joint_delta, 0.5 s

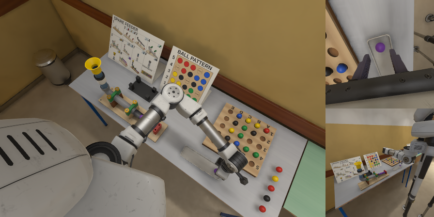R joints 16 91 103 108 94 78 -14, 408 -439 837, 0 1 -100, -93 36 0, 46. Torso joints 665. Base. Camera 206 -206 1770, 44 13 -89, 27 -96 -1

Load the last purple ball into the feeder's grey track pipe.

R506471537486537472499500 B500500500
